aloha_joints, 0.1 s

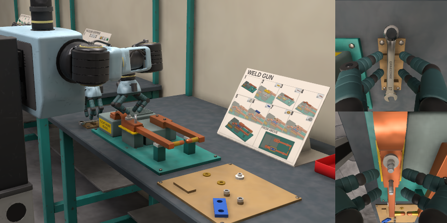R joints 87 -15 -99 59 -90 91 -99, 434 111 113, -1 -17 -99, 99 -11 0, 32, tips 19 -24 109, 19 24 109, -19 24 109, -19 -24 109. L joints 97 72 -122 93 -89 65 103, 449 426 40, 0 0 -100, 11 99 0, 27, tips 19 22 131, 19 -22 131, -19 -22 131, -19 22 131. Torso joints 767. Base. Camera -527 -1288 611, 61 75 -27, 78 -63 1
[1.697, 1.263, -2.128, 1.619, -1.551, 1.133, 1.801, 0.24, 0.019, 0.022, 0.131, 0.019, -0.022, 0.131, -0.019, -0.022, 0.131, -0.019, 0.022, 0.131, 1.519, -0.268, -1.726, 1.029, -1.575, 1.588, -1.732, 0.29, 0.019, -0.024, 0.109, 0.019, 0.024, 0.109, -0.019, 0.024, 0.109, -0.019, -0.024, 0.109, 0.767, 0.000, 0.000, 0.000]

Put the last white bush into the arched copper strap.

[1.698, 1.262, -2.128, 1.620, -1.552, 1.134, 1.803, 0.25, 0.019, 0.022, 0.131, 0.019, -0.022, 0.131, -0.019, -0.022, 0.131, -0.019, 0.022, 0.132, 1.588, -0.165, -1.679, 1.155, -1.537, 1.645, -1.708, 0.28, 0.019, -0.024, 0.108, 0.019, 0.023, 0.109, -0.019, 0.023, 0.109, -0.019, -0.023, 0.108, 0.767, 0.000, 0.000, 0.000]
